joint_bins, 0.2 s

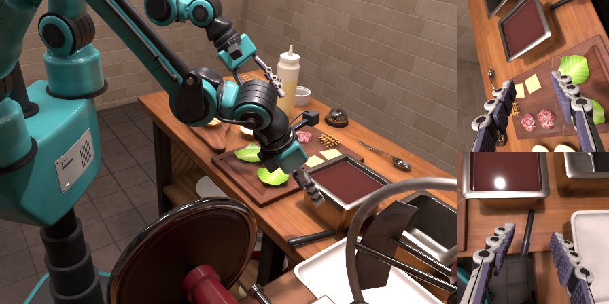R joints 1 40 136 19 62 143, 708 -117 164, 47 28 -83, 51 -86 0, 50. L joints -6 13 139 3 47 124, 590 111 249, 67 -11 -74, -67 -53 -52, 50. Torso joints 355. Camera 641 -781 679, -13 82 -56, 98 19 5

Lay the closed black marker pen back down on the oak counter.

128 128 128 128 128 128 110 128 128 128 128 128 128 109 128
